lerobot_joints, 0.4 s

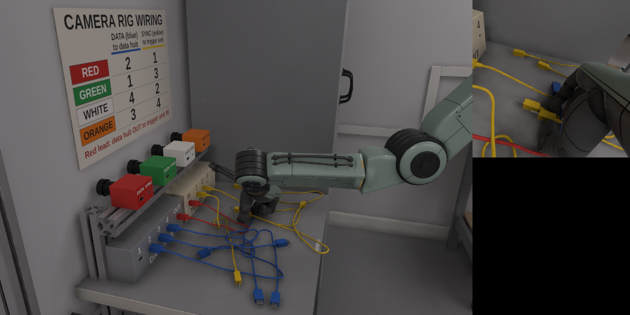R joints -35 35 57 -42 -101 126, 666 213 1, 30 -4 -95, -1 -100 4, 8, tips 22 37 128, 24 76 130, 8 53 89, -13 48 80. Torso joints 631. Camera 197 963 512, 53 -77 -36, -83 -56 0
{"j1.pos": -34.6, "j2.pos": 35.3, "j3.pos": 56.7, "j4.pos": -42.0, "j5.pos": -101.3, "j6.pos": 125.9, "grip.pos": 7, "thumb_x.pos": 22.4, "thumb_y.pos": 37.0, "thumb_z.pos": 128.5, "index_x.pos": 23.5, "index_y.pos": 75.8, "index_z.pos": 130.4, "middle_x.pos": 8.2, "middle_y.pos": 52.7, "middle_z.pos": 89.4, "ring_x.pos": -13.3, "ring_y.pos": 48.4, "ring_z.pos": 79.8, "t1.pos": 630.8}

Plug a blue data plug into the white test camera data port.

{"j1.pos": -34.6, "j2.pos": 35.3, "j3.pos": 56.7, "j4.pos": -42.0, "j5.pos": -101.3, "j6.pos": 125.9, "grip.pos": 0, "thumb_x.pos": 22.4, "thumb_y.pos": 41.0, "thumb_z.pos": 128.5, "index_x.pos": 24.5, "index_y.pos": 67.7, "index_z.pos": 130.5, "middle_x.pos": 8.1, "middle_y.pos": 52.4, "middle_z.pos": 89.0, "ring_x.pos": -13.3, "ring_y.pos": 47.9, "ring_z.pos": 79.7, "t1.pos": 630.9}
